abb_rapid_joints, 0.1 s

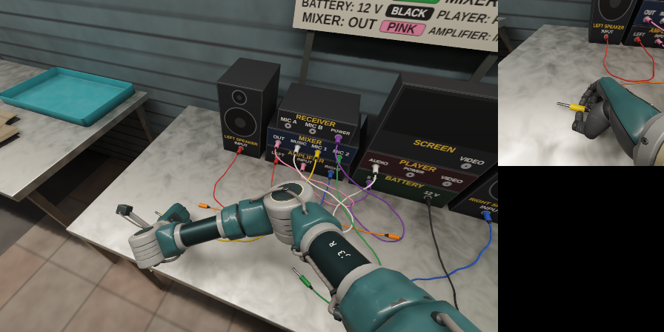R joints 62 -8 -108 80 -163 85 -26, 496 232 9, 32 42 -85, 79 -61 0, 5, tips 17 29 106, 19 54 108, 7 43 74, -10 40 66, -21 39 59. Torso joints 711. Base. Camera 133 -4 651, 67 -3 -74, -5 -100 0
MoveAbsJ [61.8,-7.7,-107.6,79.6,-163.2,84.5,-25.8], vmax, fine, tool0;
g_MoveTo 4.8;
Set_thumb [17.3,28.9,106.3];
Set_index [18.9,54.1,108.0];
Set_middle [6.6,43.3,73.8];
Set_ring [-9.9,40.4,66.1];
Set_little [-21.5,38.8,59.2];
Set_torso [711.1];
Set_base [0.0,0.0,0.0];

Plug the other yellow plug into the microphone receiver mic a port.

MoveAbsJ [61.6,-7.2,-102.2,82.7,-163.2,92.2,-26.7], vmax, fine, tool0;
g_MoveTo 0.6;
Set_thumb [18.3,37.7,103.0];
Set_index [20.1,47.1,103.4];
Set_middle [6.6,43.3,71.4];
Set_ring [-9.9,40.4,63.6];
Set_little [-20.5,39.8,57.3];
Set_torso [712.0];
Set_base [0.0,-0.1,0.0];
